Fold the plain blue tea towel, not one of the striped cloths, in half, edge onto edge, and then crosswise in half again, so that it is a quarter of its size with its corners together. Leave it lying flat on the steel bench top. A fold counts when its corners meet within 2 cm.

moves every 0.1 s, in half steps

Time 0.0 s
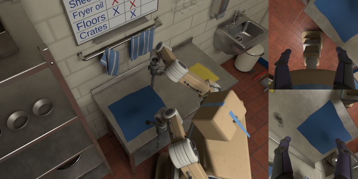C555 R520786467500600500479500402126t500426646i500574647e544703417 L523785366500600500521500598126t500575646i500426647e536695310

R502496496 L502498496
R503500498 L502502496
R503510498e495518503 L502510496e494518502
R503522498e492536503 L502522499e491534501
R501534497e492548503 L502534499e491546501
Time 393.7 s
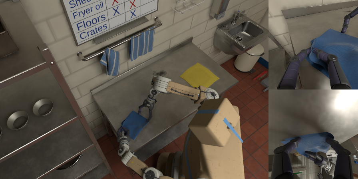C555 R502849427465582455566488426072t500456646i500545647e530748430 L463851405489543589599500512000t500506646i500491649e513795309

R503502498503500501500t500498500
Ri500499500
Rt500498500
Rt500491500i500505500
Rt500490500i500507500
R503502501t500489500i500507500
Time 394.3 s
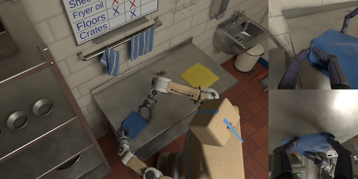C555 R502849427465582455566488426080t500452646i500548647e530748429 L463851405489543589599500512000t500506646i500491649e513795309

Rt500491499i500505500
Ri500502500
R501502502499500498500t500494499i500499500
hold
R499500503t500496500
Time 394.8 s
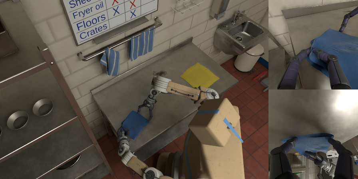C555 R502849428464582455566488426088t500447646i500551647e530748429 L463851405489543589599500512000t500506646i500491649e513795309

Rt500497500
R501500502
Rt500503500i500496500
R503502501t500508501i500490500
Rt500510501i500488500
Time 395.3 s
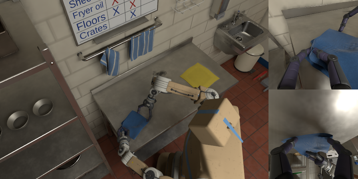C555 R501849428464582456566489426084t500448646i500548647e530748430 L463851405489543589599500512000t500506646i500491649e513795309

Ri500492500
hold
Rt500505500
Ri500499500
hold
L504496495
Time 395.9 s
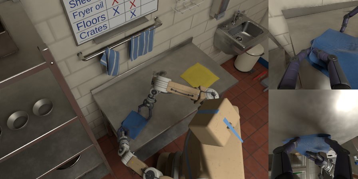C555 R501850429464582456566489426070t500455646i500541647e530748430 L463851405489543589599500512000t500506646i500491649e513795309

L504492495
L506488494
Ri500500499 L506484494
Ri500500499 L507486496
Ri500500501 L507488496
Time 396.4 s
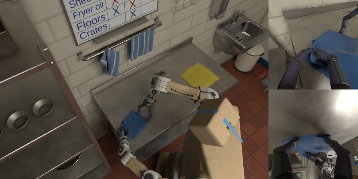C555 R501850429464582456566489426070t500455646i500541646e530748430 L463849404489544589599500512000t500506646i500491649e511795305

Ri500500501
Rt500502500
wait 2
Lt500475485i500540473
L504496495500498500500t500492493i500519487
L505496497500496500500t500513499i500493497
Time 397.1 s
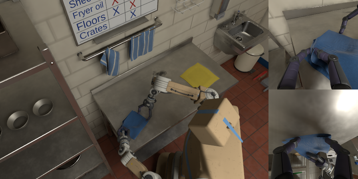C555 R501850429464582456566489426071t500455646i500542647e530748430 L464849404488544589599500513000t500507645i500491648e510796304

L505494497501494502500t500520500i500483498
L505492497501492502500t500522501i500480499
L505488497500492500500t500512501i500486501e494500484
L506486498502492499500t500503500i500495500
L505484497502494499500t500499500
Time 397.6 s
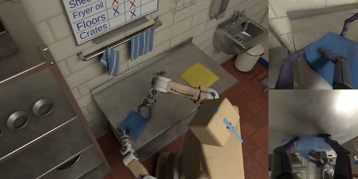C555 R501850429464582456566489426071t500455646i500542647e530748430 L464847404482543588598500520038t500528646i500473646e509797299

L505484497500494500500
L505482497500494500500t500499500
L506480498500492500500
L506478498500492500500
L505476497500494500500
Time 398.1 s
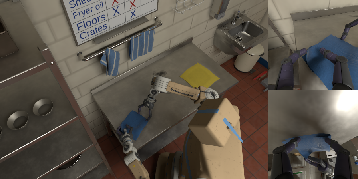C555 R501850429464582456566489426071t500455646i500542647e530748430 L465842404476544587596500526037t500527646i500474646e508798296

L506476494501496502500
L507476493
L509476492e499502491
L512476489500502500500
L517480486
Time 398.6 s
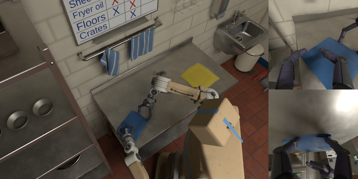C555 R501850429464582456566489426071t500455646i500542647e530748430 L467837403476544587596500527037t500527646i500474646e507798291

L518482483500504500500
L518484483500506500500
L516486487500506500500
L513490491502504499500
hold
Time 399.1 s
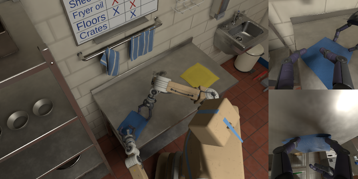C555 R501850429464582456566489426071t500455646i500542647e530748430 L470834400479543588597500523036t500527646i500474646e506798286

L504498495500502500500
hold
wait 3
L502498499
L501498502
hold
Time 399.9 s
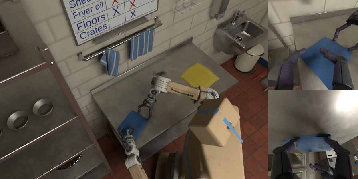C555 R501850429464582456566489426071t500455646i500542647e530748430 L470834400480544588597500523036t500527646i500474646e506798286

hold
hold
L502496489
L503494479501498502500
L503492465503496501500
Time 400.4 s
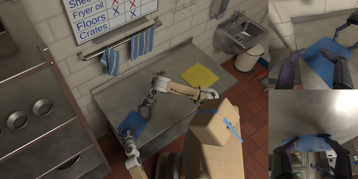C555 R501850429464582456566489426071t500455646i500542647e530748430 L470834397478543588597501524036t500527646i500474646e506798284

L503492455503494501500
L501492444504494502500
L497490437506492501500
L490492430507490503500e507506435
L487494430507490503500
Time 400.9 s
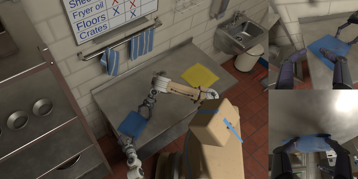C555 R501850429464582456566489426071t500455646i500542647e530748430 L468832381471539587595501531036t500527646i500474646e508801269

L481496428507490503500
L478498431507490503500
L474506436507488503500
R503500498 L471512438509486503500
L472520447509488503500
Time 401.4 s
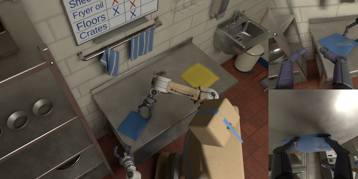C555 R501850429464582456566488426071t500455646i500542647e530748430 L461834364461533586591501541036t500527646i500474646e513804254

L473528456507488503500
L473538463507486503500e517520493
L477546469508486504500e518524502
L483554478507488503500
L487560484504492502500
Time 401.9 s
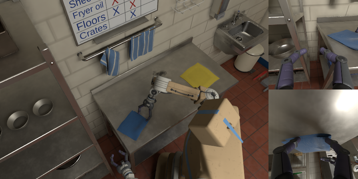C555 R501850428464582456566488426071t500455646i500542647e530748430 L454846356451527583586500551036t500527646i500474646e518810252

L489564491
L491568494
L495566496
L498564497
L499558498
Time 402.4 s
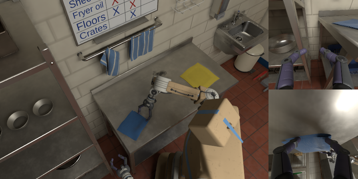C555 R501850428464582456566488426071t500455646i500542647e530748430 L452865355451526583586500551036t500527646i500474646e522817261

L502552499
L502542499500498500500
L503532501
L503516501
L502504499
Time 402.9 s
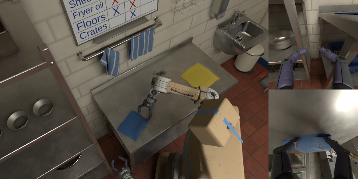C555 R501850429464582456566488426071t500455646i500542647e530748430 L452874355450526583586500552036t500527646i500474646e524821269

hold
hold
L499492503505500504500
L496488508511500505500
L495484511514500507500
L496482512514500510500
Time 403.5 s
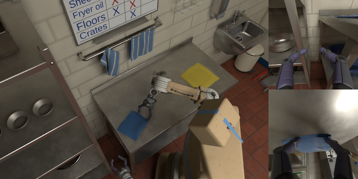C555 R501850429464582456566488426071t500455646i500542647e530748430 L451872356449519584586499552036t500527646i500474646e525822273

L498484508511500509500
L499486506509500506500
L501492502507500503500
hold
hold
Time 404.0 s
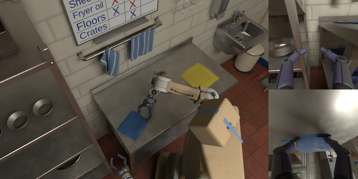C555 R501850429464582456566488426070t500455646i500542647e530748430 L450870358449510585586500551036t500527646i500474646e525822278

hold
Ri500510500
hold
hold
hold
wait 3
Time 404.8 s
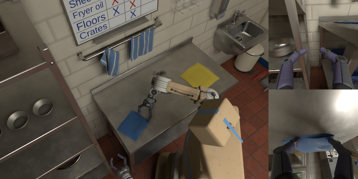C555 R501850429464582456566488426080t500455646i500552647e530748430 L450870358449510585586500552036t500527646i500474646e525822278

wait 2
R503496498
R503490498
R504484499
R506478501
R506474506
